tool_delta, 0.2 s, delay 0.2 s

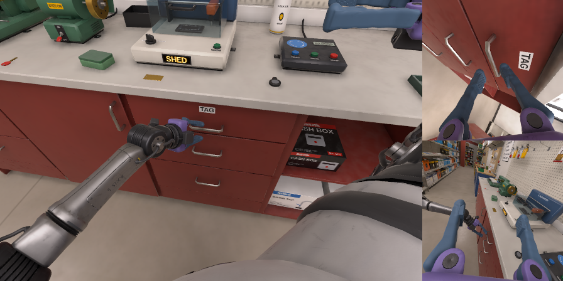R 179 83 335, -91 7 41, 41 -1 91, 100. L -43 461 462, 50 53 68, 10 -82 56, 30. Camera 524, 0 74 68, 100 0 0

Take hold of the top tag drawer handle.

R500500500 L506501537500500500500
